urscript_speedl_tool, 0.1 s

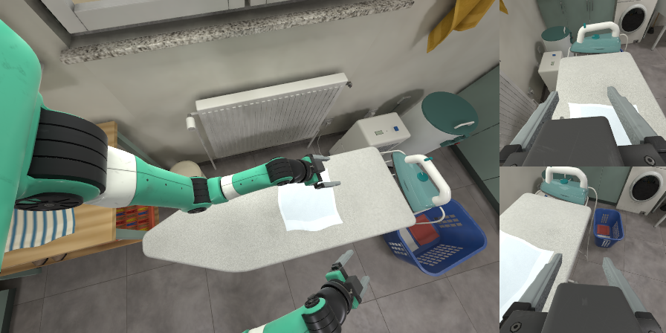R 321 629 -75, 71 62 34, 43 0 -90, 66. L 278 601 217, 82 54 20, 24 0 -97, 80. Base. Head 76 69. Camera 1685, 0 93 36, 100 0 0

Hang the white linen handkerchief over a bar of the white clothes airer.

speedl(in_tool([-0.104, -0.191, 0.028, 0.28, -0.16, -0.27]), a=5) # right
rq_move(49) # right
speedl(in_tool([0.000, 0.000, 0.000, 0.00, 0.00, 0.00]), a=5) # left
rq_move(0) # left
set_base([0.000, 0.000, 0.00])
set_head([0.00, 0.00])
